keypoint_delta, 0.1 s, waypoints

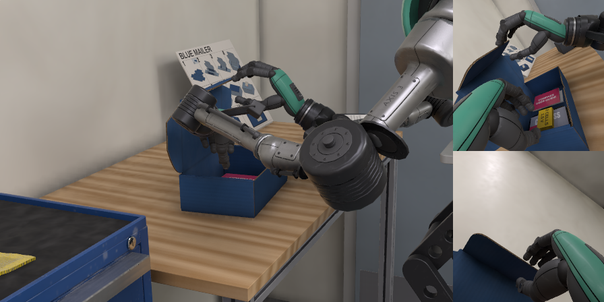R 21 246 1391, -93 9 35, -8 -100 3, 30, tips 15 26 124, 21 71 125, 4 71 125, -12 73 121, -27 70 109. L -12 354 1265, 13 90 41, -8 42 -90, 29, tips 15 -24 124, 21 -68 125, 4 -69 125, -13 -69 122, -28 -71 109. Base. Camera 484, -1 26 96, 100 3 0

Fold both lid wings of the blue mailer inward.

R519452515510535483497547491t500500500i500498500m499498500r500497501l500501500 L474469482532490513495493510t500499500i500501500m499500500r500501500l500499500 B500500500
